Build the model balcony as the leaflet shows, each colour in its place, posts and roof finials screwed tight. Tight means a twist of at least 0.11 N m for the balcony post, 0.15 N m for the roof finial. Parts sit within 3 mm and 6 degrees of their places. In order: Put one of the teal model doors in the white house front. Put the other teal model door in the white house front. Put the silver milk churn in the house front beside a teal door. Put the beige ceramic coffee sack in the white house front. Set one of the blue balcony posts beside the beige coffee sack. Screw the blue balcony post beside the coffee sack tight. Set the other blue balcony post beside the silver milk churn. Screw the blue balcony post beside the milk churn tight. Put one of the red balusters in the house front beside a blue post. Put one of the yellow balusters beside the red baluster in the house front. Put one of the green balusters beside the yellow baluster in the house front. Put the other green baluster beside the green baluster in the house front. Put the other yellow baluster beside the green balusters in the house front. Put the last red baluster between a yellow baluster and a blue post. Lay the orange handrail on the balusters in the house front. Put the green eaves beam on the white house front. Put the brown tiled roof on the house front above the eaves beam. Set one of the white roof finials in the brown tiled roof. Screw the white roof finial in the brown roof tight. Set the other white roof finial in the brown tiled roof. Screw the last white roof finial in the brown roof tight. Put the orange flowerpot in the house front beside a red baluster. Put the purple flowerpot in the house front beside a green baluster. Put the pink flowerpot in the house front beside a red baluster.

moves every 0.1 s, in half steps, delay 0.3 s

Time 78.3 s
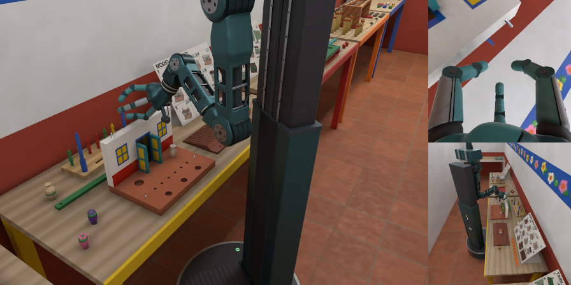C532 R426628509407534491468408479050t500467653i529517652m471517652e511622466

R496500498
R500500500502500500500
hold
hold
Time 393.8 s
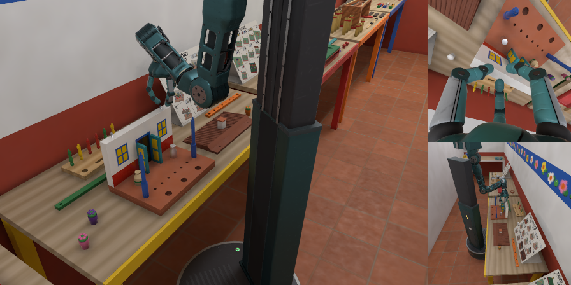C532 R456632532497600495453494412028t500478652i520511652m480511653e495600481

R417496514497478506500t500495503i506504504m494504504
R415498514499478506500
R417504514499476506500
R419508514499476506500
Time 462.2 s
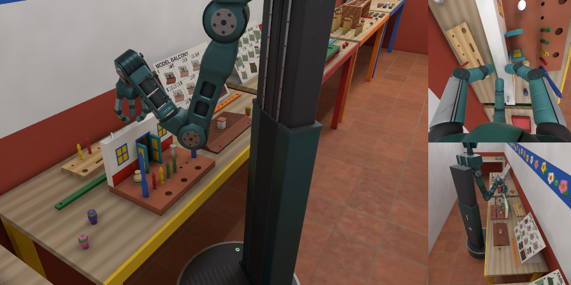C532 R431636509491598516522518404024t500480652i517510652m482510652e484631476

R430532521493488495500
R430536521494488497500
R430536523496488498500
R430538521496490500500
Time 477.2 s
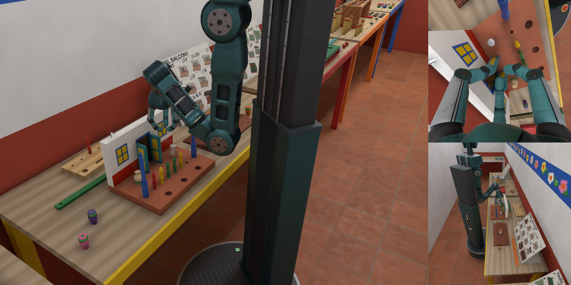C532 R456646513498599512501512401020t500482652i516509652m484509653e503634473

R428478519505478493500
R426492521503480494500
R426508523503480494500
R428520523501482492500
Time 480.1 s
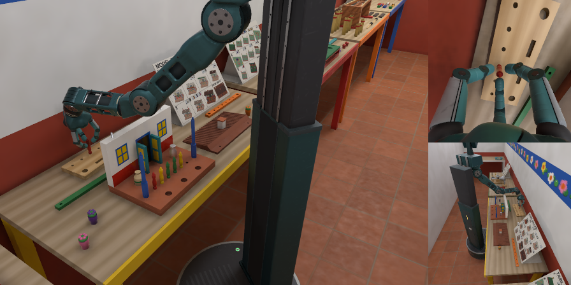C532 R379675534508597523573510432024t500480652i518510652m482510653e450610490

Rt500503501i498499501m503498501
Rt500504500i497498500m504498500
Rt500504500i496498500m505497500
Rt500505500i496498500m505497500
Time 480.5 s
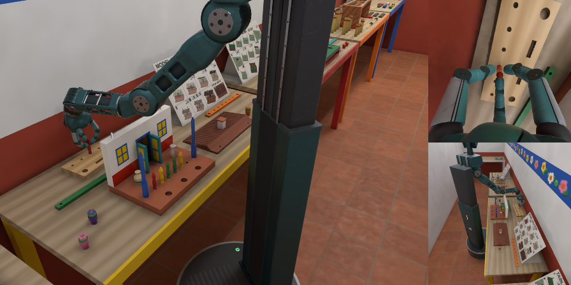C532 R379675535508597523573510432018t500482652i515509652m485509652e450610490

Rt500501500i499500500m501499499
Rt500504498i495497497m506497496
Rt500508495i489494493m511494492
Rt500510494i486492491m514492491
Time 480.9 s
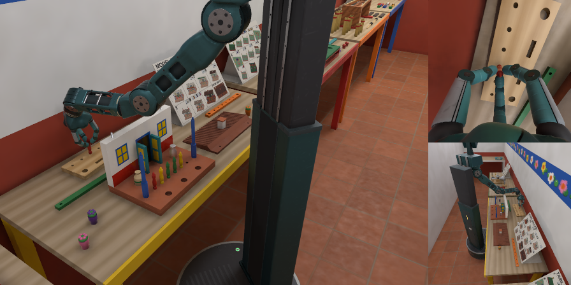C532 R379675535508597523573510432011t500486653i513507652m489507653e450610490

Ri487493493
Rm512493493
Ri488493493
hold
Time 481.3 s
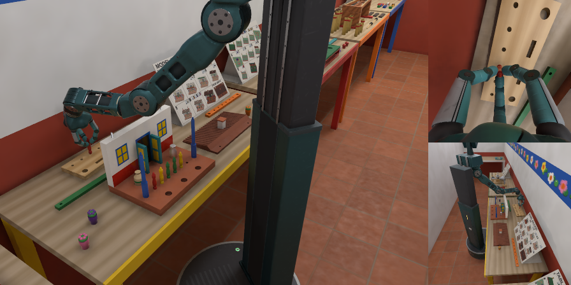C532 R379675535508597523573510432008t500488652i512507652m490506652e450610490

hold
R500492500
R502484498
R502474498
R504466500502502500500
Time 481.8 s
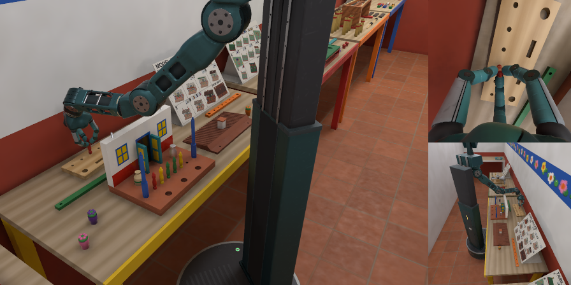C532 R379675535508597523573510432008t500488651i512507652m490506652e450610490

R508454499504506504500
R516446496506508503500
R532446495508512503500
R544448494508516501500
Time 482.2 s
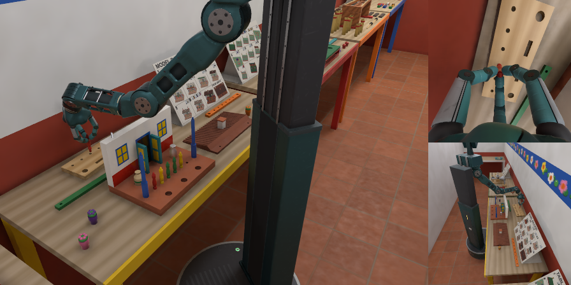C532 R380670534508597523572511432008t500488651i512507652m490506652e451612489

R553454491506518499500
R559460488504516500500
R561462488504516498500
R561460488504516498500
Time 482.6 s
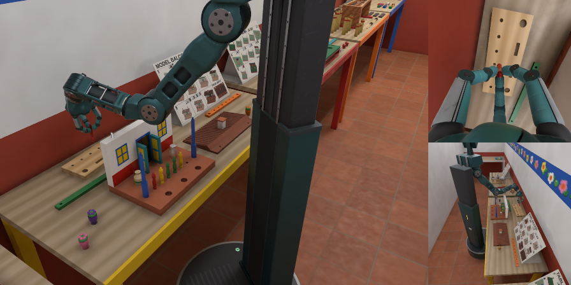C532 R385660534507596527567516427008t500488651i512507652m490506652e456617486

R561460490506516497500
R561460490506516495500
R559458488506514495500
R555458490506512497500
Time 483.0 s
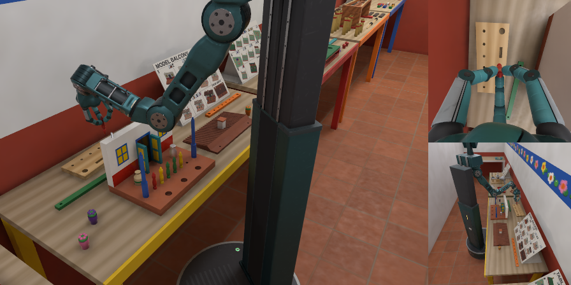C532 R399649531510595530556519420008t500488651i511507652m490506652e463621484

R555456490506512497500
R557452490508512497500
R557454490508512499500
R557456488506512499500
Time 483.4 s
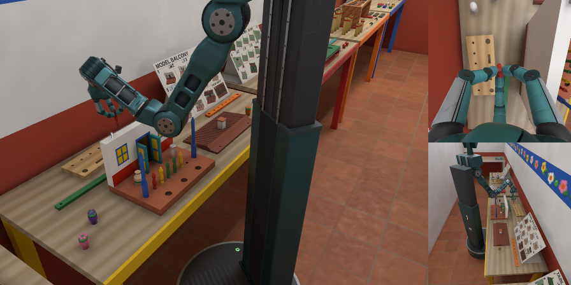C532 R412640529514593533548522415008t500488651i511507652m490506652e467624481

R557458486506512499500
R559462488506512499500
R563470488504514502500
R567480487502514502500
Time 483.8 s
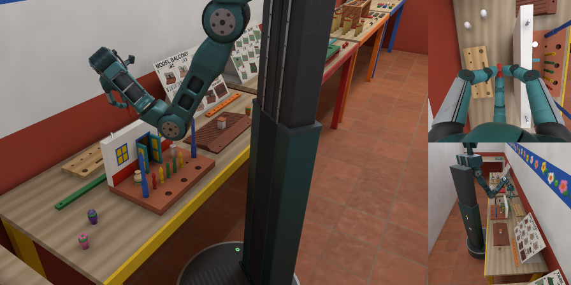C532 R425630526517592536540527413008t500488651i511507652m490506652e470626480

R571494487502516500500
R571508487500516500500
R565524488498516500500
R559538490496516500500
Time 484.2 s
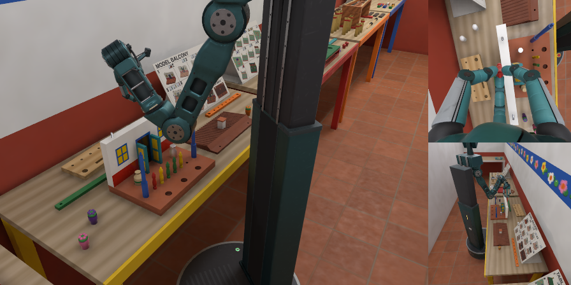C532 R439623524519591537531531410008t500488651i511507652m490506652e474628478

R552550493496516500500i488492493m512494494
R544556494494516499500
R540560494494516499500
R538562494492514501500
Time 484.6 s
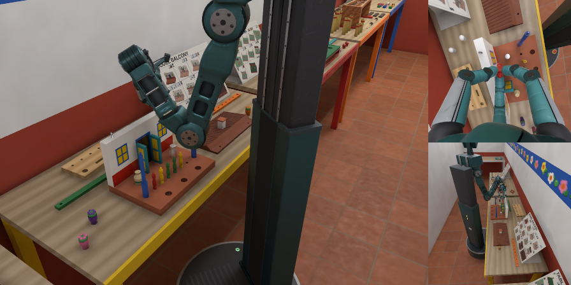C532 R453628521522592534520530407008t500488651i511507652m490506652e485631476

R536562494492514501500
R533564493492514501500
R531564493492514501500
R531562491490514501500
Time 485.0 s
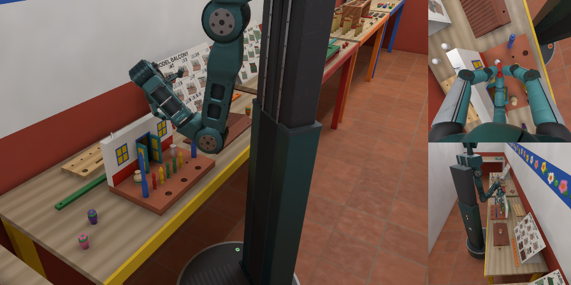C532 R462641519525593527509525404008t500488651i511507652m490506652e499634474

R527558491490516503500
R523554494490516505500
R518546494492512505500
R512538497494510503500
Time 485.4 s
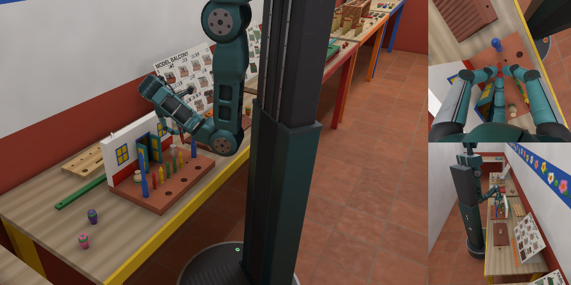C532 R469653518527594519499520402008t500488651i511507652m490506652e509634471

R504528500496506502500
R500520498i488492492
R500510498500502500500
hold
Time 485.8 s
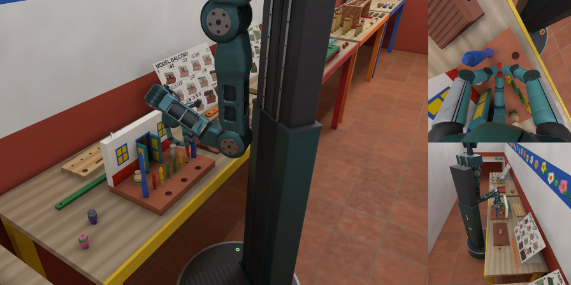C532 R474665516526596509487513402008t500488651i511507652m490506652e514634469

hold
R500502502498500504500
R498504500499500506500
R498504500499500506500
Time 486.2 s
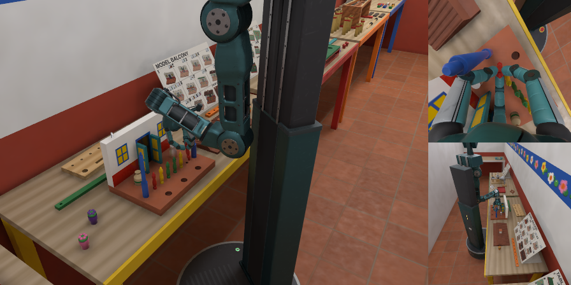C532 R474668516526596508486512402008t500488651i511506651m490506652e514634468

R498502498499500506500
R500504498i488492493m512494493
R500504498500500504500
R498502500500500504500
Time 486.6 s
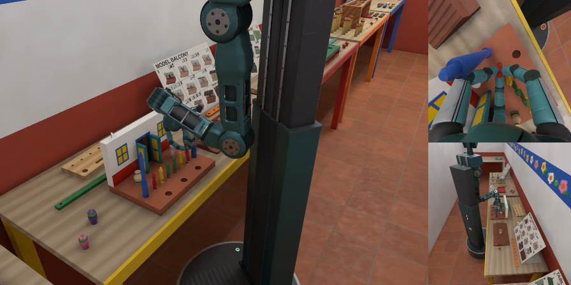C532 R473669516522597507485510402008t500488651i511506651m490506652e515634468

hold
R500500500
Ri488492493
Ri488492493
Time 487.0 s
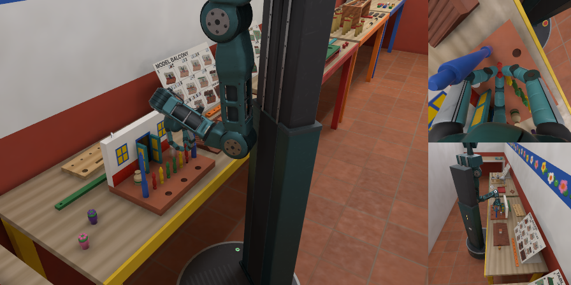C532 R473670515519598507485509402008t500488651i511507651m490506652e516633467

Ri488492493
Ri488492493
R500502500i488492493
Ri488492493
R500504500i488492493
R500504500i488492493
R500504500i488492493
R500504500i488491493
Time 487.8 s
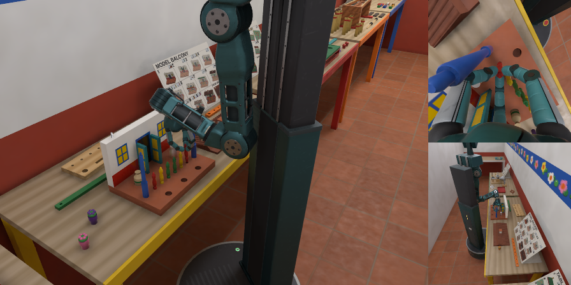C532 R473670516519598507485509402008t500488651i511507651m490506652e517633467

R500504500i488491493
R500504500i488491493
R500506500i488491493
R500506500i488491493
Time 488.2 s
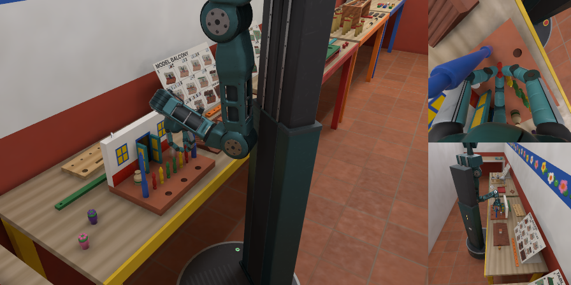C532 R473671516519598506485509402008t500488651i511507651m490506652e517633467

R502504500i488491493
R502504500i488491493
R502504500i488491493
R500504500i488491493
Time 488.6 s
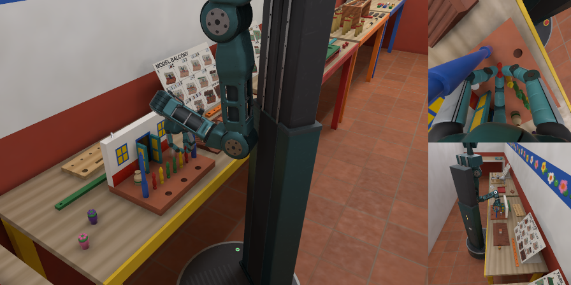C532 R473672516519598507485509402008t500488651i511507651m490506652e517633467

R500506500i488491493
R500506500i488491492
R500506500i488491492
R500504500i488491492
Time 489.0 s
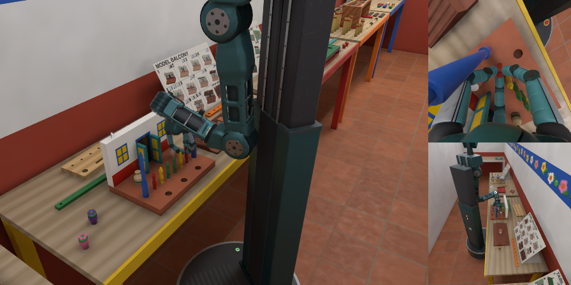C532 R473673516519598507485509402008t500488651i511507652m490506652e518633466

R500504500i489491493
R500506500i489491493
R500500500i489491493
Ri489491493
Ri489491493
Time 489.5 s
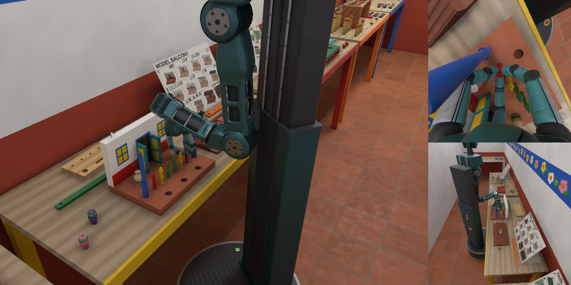C532 R473674516519598507485510402007t500488651i511506651m491505652e518633466

Ri489491493
Ri489491493
Ri489491493
Rt500507497i491493495m509495495
Rt500502499i497498498m503498498
Rt500499500i501500500m499500500
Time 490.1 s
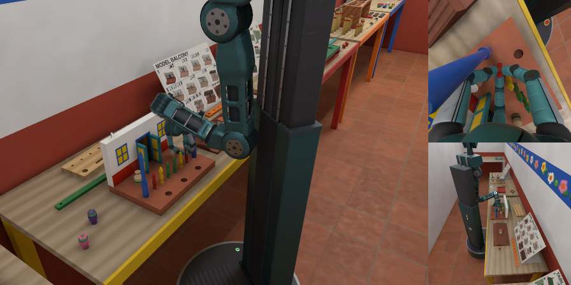C532 R473674516519598507485509402009t500487652i512507652m490506652e518633466

Rt500499500m499501500
Rt500498500i501501500m499501500
Rt500498500i502501500m498501500
hold
Rm498501500
Rt500499500m497502500
Rt500498500i501501500
hold
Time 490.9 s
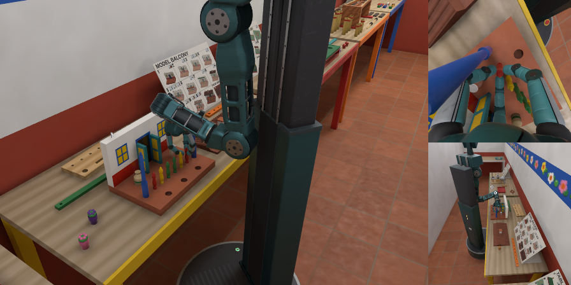C532 R473674516519598506485509402014t500484652i514508652m488507652e518633466

Rt500499501i501501501
hold
R500498500
R500492500
R500486500
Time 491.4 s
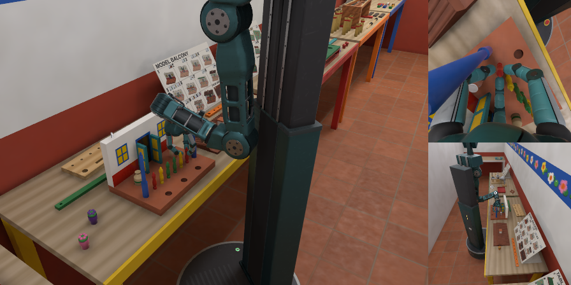C532 R473674516519598507485509402018t500482652i515509652m485509652e518633466

R498476502500498500500
R496464504
R489454511500500504500t500499500
R482448520501500506500
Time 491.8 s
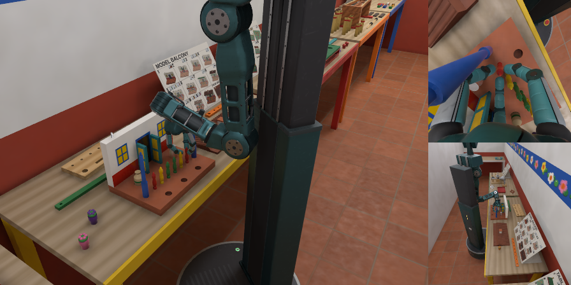C532 R473673516519598507485510402019t500482653i516509653m485509652e517633466

R479444528501502506500
R477442536501506506500
R478442542501510506500
R485446548499510506500
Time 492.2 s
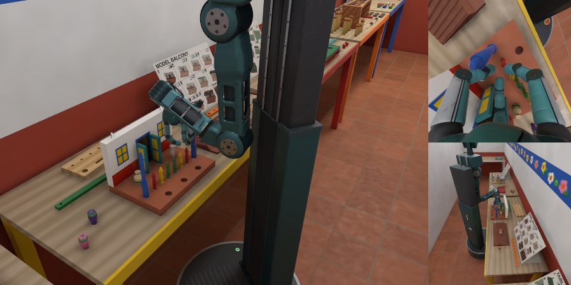C532 R471663518516598507485509402019t500482653i516509653m485509652e513634468

R497454555499512506500
R512466561499512506500
R528482562498512504500
R538498561500512504500
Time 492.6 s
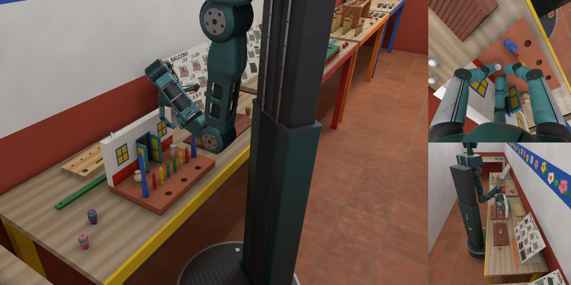C532 R467652526512599506480509402020t500481653i516509653m485509652e500634476

R542512558500512502500
R542522558498510502500t500498500i502501500m497502501
R540528556498510502500t500492500i507504500m492504501
R536530557498512504500t500487500i512507500m488507501
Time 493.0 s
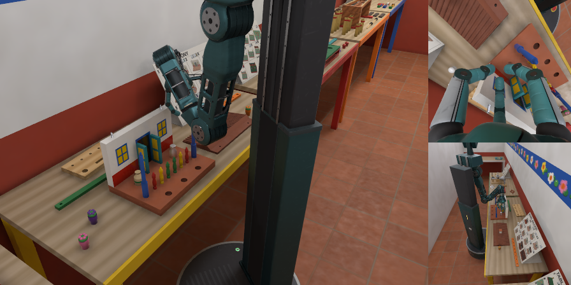C532 R472646540508600503470506405020t500481653i516509653m485509652e495633484

R530532559500512504500t500486500i513507500m487507500
R524532560500512502500
R520530562500512502500
R517528567502510504500
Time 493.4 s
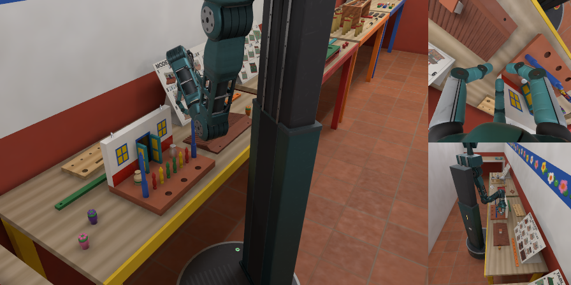C532 R479651551506600501463503407029t500476653i519511653m480511653e497632489

R515528569502510504500
R513526569502510502500
R514522565502510502500
R514520557502510502500
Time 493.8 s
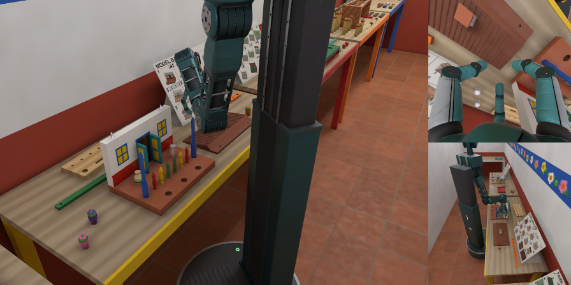C532 R485659567503600499454501411053t500465653i530518653m470517653e497630496

R515518547502508502500
R516514537502506502500
R513510525500504502500
R508508517500504502500
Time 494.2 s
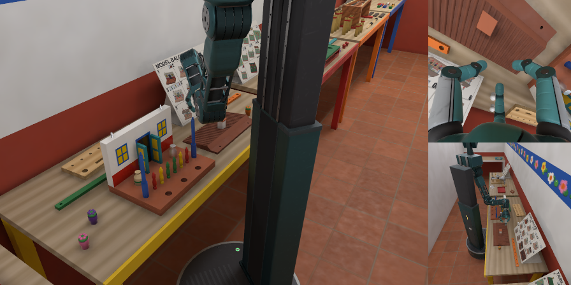C532 R488664581501600499447500415054t500465653i531518653m469518653e496626506

R503504508
hold
hold
hold
